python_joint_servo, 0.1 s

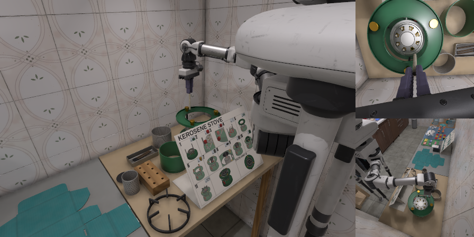R joints 56 108 -87 75 -73 97 9, 806 -171 318, -1 1 -100, -19 98 1, 8. Torso joints 658. Base. Camera 21 462 671, 73 -51 -45, -59 -80 -5
arm.servo_j([0.974, 1.877, -1.527, 1.303, -1.277, 1.695, 0.158])
arm.gripper.move(0.008)
torso.move(0.658)
base.move(0.000, 0.000, 0.000)

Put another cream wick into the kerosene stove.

arm.servo_j([0.981, 1.837, -1.558, 1.313, -1.312, 1.651, 0.157])
arm.gripper.move(0.005)
